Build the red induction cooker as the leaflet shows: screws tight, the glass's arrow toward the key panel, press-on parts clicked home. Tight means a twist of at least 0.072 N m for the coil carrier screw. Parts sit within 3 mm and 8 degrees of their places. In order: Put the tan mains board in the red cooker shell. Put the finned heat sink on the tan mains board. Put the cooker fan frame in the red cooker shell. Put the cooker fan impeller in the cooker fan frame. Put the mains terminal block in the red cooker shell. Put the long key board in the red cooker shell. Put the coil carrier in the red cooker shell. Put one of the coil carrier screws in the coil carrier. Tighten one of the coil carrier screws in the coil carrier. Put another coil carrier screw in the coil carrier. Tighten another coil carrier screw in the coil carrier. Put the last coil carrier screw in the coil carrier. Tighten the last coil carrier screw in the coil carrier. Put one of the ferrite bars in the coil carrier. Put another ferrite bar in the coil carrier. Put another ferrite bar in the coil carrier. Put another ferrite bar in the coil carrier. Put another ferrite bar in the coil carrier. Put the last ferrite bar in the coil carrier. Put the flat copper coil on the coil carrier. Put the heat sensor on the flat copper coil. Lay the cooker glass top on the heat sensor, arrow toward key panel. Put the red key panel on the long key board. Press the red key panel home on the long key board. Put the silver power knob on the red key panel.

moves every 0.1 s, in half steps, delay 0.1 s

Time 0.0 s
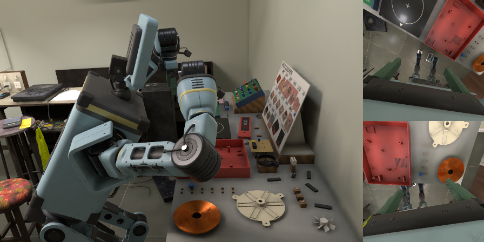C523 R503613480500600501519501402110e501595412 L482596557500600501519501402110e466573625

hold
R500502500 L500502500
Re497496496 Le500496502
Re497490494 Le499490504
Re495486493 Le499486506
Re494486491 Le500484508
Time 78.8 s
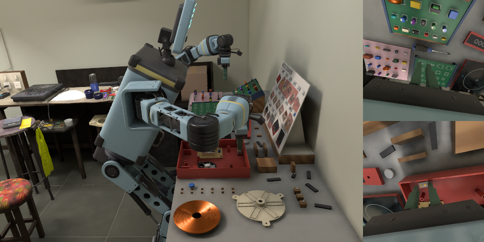C523 R550658539501598518493518402009e508603463 L556622681499600500489500401012e504595732

hold
hold
R500502500496500501500
R502504500488500500500
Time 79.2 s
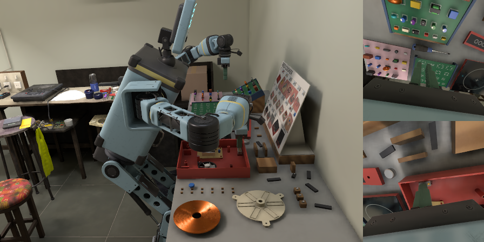C523 R550658539501598517493517402000e509603464 L556622680499600500489500401012e504595732

R504506501482500501500e529486523
R502508500476500503500
R502512500478500502500
R500514500488500500500
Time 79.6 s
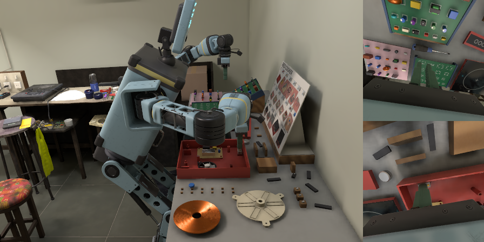C523 R551660539500600502493502400000e515601469 L556622681499600500489500401012e504595732

R500514500
R500520500498500500500
R500520500
hold
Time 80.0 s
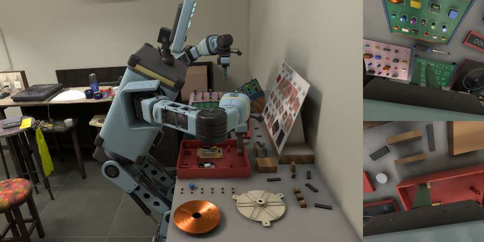C523 R551660539501600500493500400000e516601470 L555622681500600500489500401012e504595732

hold
hold
R500512500
R500504500
R500496500
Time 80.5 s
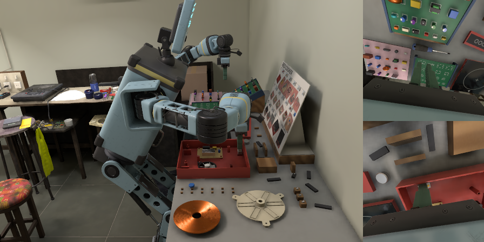C523 R551660539500600500493500400000e516601470 L556623681499600500489500401012e504595732

R500490500500500500540
R500490500500500500540
R500494500500500500540
R500500500500500500540
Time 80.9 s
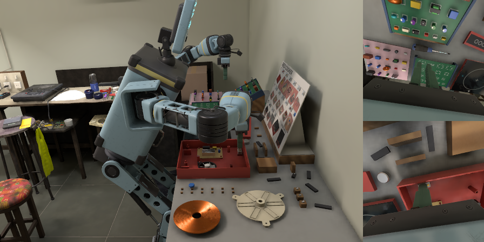C523 R551658539500600500493500400000e516600470 L556622681499600500489500401012e504595732

R500500500500500500540
R498500500500500500540
R498500500500500500535
hold
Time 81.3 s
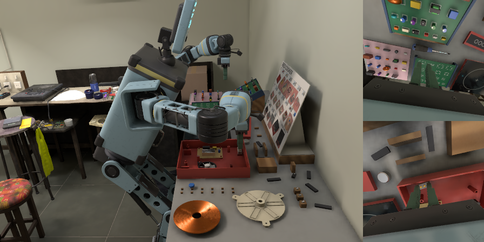C523 R551658539500600500493500400032e516600470 L556622681499600500489500401012e504595732

hold
hold
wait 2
R500502498508500498500
R502504498515500495500
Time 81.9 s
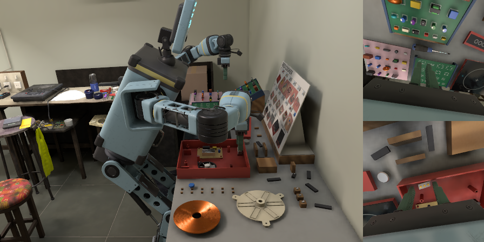C523 R551658539500600500493501400045e515601469 L556622681499600500489500401012e504595732

R501506496523500493500
R501506496527500493500
R500510498521500494500
R500514502511500496500
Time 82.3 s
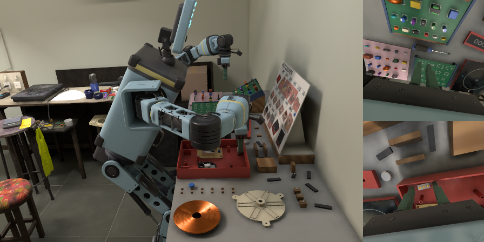C523 R551660538505598517493518402045e507604462 L556622680499600500489500401012e504595732

R501516504
R501516504
hold
hold
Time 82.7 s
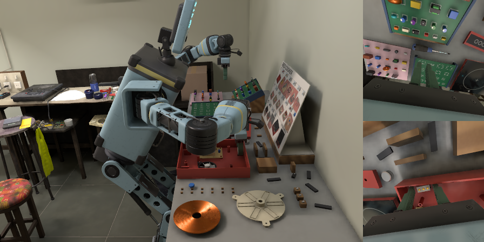C523 R551663539506598520494521402045e507606462 L556622681499600500489500401012e504595732

hold
R500500500500500500460
R500500500500500500460
R500500500500500500464
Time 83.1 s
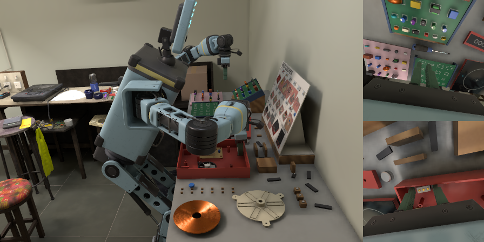C523 R551663539506598520494521402031e507606462 L556622681499600500489500401012e504595732

hold
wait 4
R500492500498500500500
R500484500494502501500
R500482500485502505500e526478517
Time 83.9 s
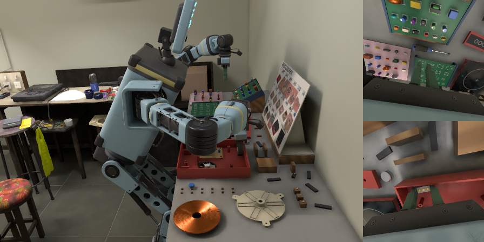C523 R551662538506598519493519402031e508605463 L556622680499600500489500401012e504595732

R500488500475502507500
R500492500475500507500
R500494500480500504500
R500496500488500502500
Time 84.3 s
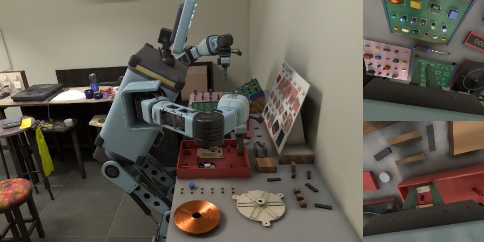C523 R551659539502600504492504400031e515601469 L556622681499600500489500401012e505595732

hold
hold
hold
R498504500501500496500
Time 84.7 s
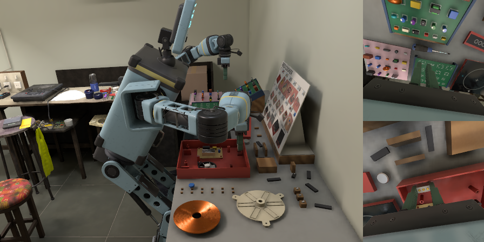C523 R551659539501600500492500400031e516600470 L556622681499600500489500401012e505595732

R496510501501500494500
R496514501
R498516500
R500516500
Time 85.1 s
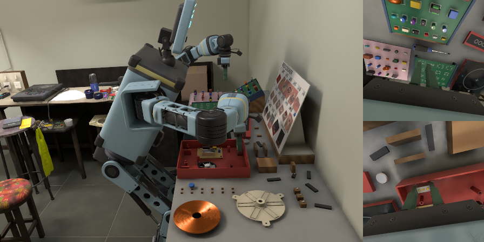C523 R550661539504600500492501400031e515602469 L556622680499600500489500401012e505595732

R500516500
hold
R500512500
hold
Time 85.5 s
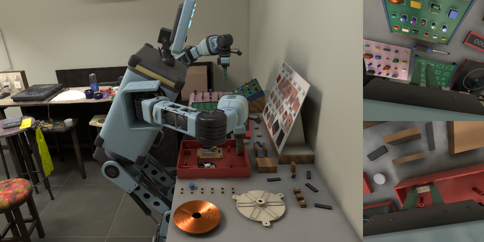C523 R551662539504600500492500400031e516602469 L556622681499600500489500401012e505595732

hold
R500508500
R500504500500500500515
R500502500500500500508
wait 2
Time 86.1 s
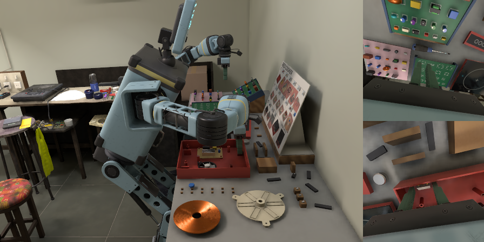C523 R551663539504600500492500400039e516602469 L556623681499600500489500401012e505595732

R500498500
R500492500
R500484500
R500480500
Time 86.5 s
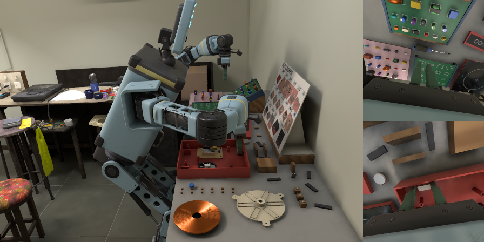C523 R551661539504600500492500400039e516602469 L556622681499600500489500401012e505595732

R500482500
R500488500
R500496500
hold
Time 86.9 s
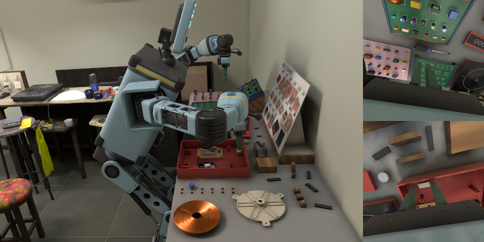C523 R550658539504600500492500400039e515600469 L556622681499600500489500401012e505595732

hold
R500502500500500500461
hold
R500500500
hold
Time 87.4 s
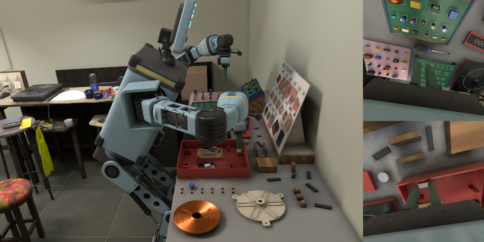C523 R550658539504600500492500400010e515601469 L556622681499600500489500401012e505595732

hold
hold
R502504500500500502500
R502512500501500506500
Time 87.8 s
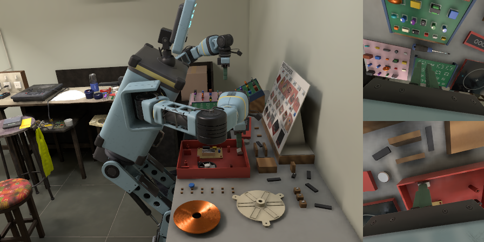C523 R551659539504600500492500400000e516601469 L556622681499600500489500401012e505595732

R502516500502500508500
R502514500
R500512500e500498500
R500514500
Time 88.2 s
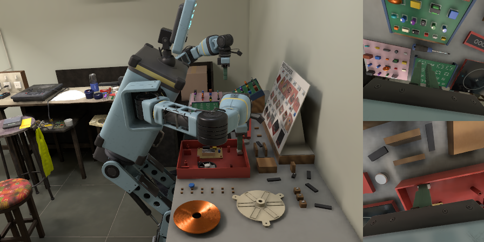C523 R551661539500600501492501400000e516601470 L556622681499600500489500401012e505595732

R500516500
hold
hold
R498508500
R498500500
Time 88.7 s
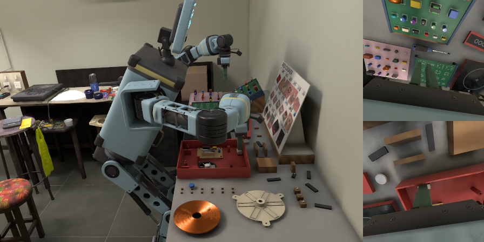C523 R551661539501600500492501400000e516601470 L556623681499600500489500401012e504595732

R500494500
R500490500500500500540
R500490500500500500540
R500496500500500500538
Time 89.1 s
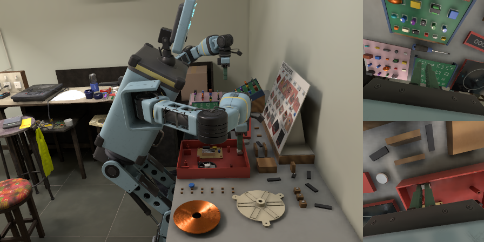C523 R551659539500600500492500400022e516600470 L556622681499600500489500401012e504595732

hold
R500500500
hold
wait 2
R502504500500500508500
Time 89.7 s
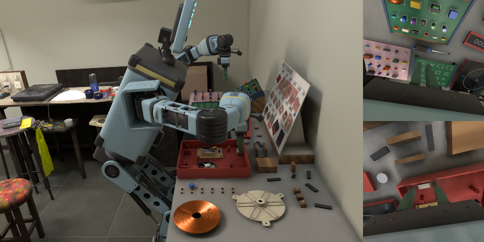C523 R551659539500600500492500400046e516600470 L556622681499600500489500401012e504595732

R502508500501500516500
R502514500501500518500
R500516498501502514500
R498518498
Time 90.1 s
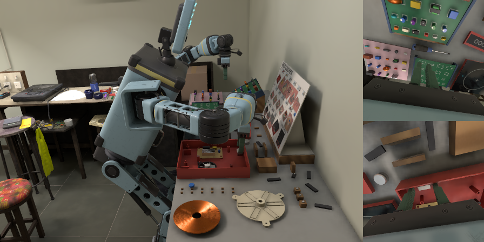C523 R551662538489599501491500400046e518602472 L556622681499600500489500401012e504595732

R498518500
hold
R500504500
hold
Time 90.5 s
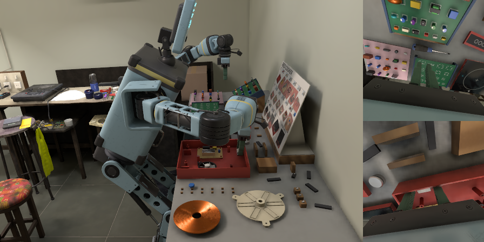C523 R551664539488599501491500400046e518603472 L556622681499600500489500401012e504595732

R500500500500500500460
R500500500500500500460
R500500500500500500460
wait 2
R500500500500500500460
hold
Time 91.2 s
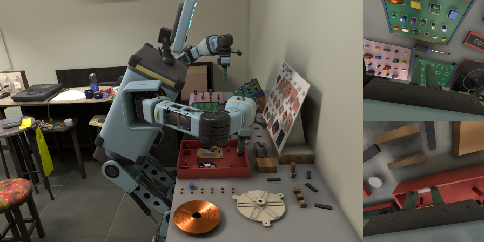C523 R551664539488599501491500400031e518603472 L556622681499600500489500401012e504595732

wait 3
R500484500
R500468500
R500454500
R502450498500500498500e498472498
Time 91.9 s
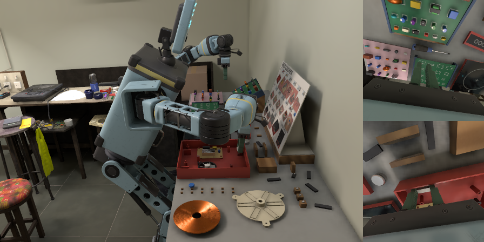C523 R551660539488599501491500400031e518601472 L556622681499600500489500401012e504595732

R510450488498500488500e488470488
R518456476497500476500e475476478
R530472457496500460500e456486462
R540488443496500446500e440500451
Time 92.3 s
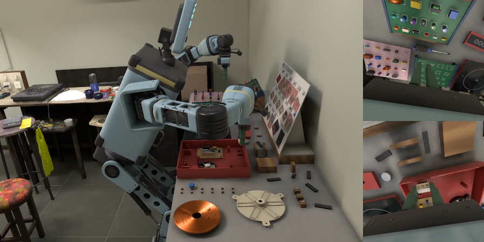C523 R554650535501600500491500400031e513596467 L556622681499600500489500401012e504595732

R543502439495500440500e431510448
R544506441495500440500
R540512443495500442500
R536520446496500446500
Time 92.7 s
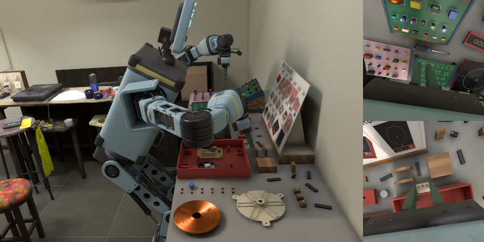C523 R563650522543590496491500400031e498600457 L556622680499600500489500401012e504595732

R535518448496498446500
R532518453496498450500
R522514465497500462500
R514510477497500474500
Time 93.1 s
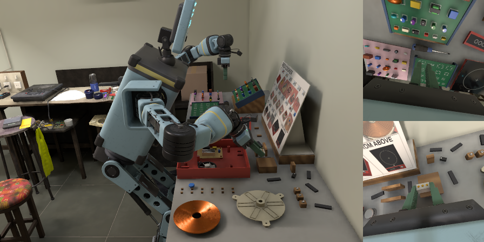C523 R570654511573568494491500400031e486606452 L556622680499600500489500401012e504595732

R508504486499500486500
hold
hold
hold
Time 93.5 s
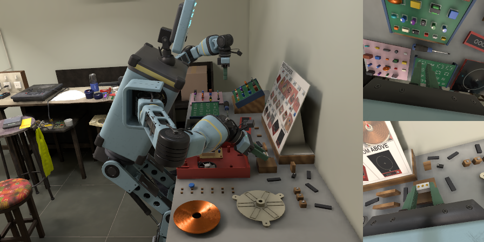C523 R571654509579561493491500400031e483607451 L556622681499600500489500401012e504595732

R500512500
R500524500500500502500
R500524500
R500516500
